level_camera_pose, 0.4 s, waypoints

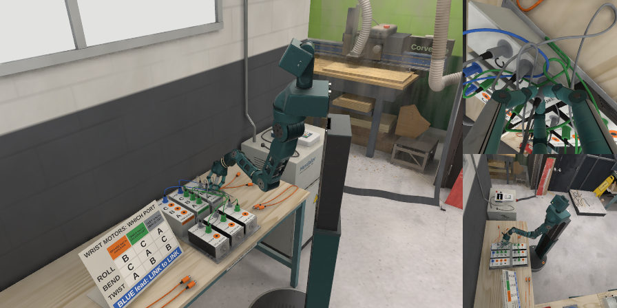R -126 1106 1632, -34 92 -18, 82 20 -54, 11, tips 0 -13 152, 12 7 151, -12 7 151. Base. Camera 1252, -1 48 88, 100 2 0
R469776658466592482582520446011t500500500i500500500m500500500 B500500500

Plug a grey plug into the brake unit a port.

R468777658466592482582520446000t500519489i478487485m523486484
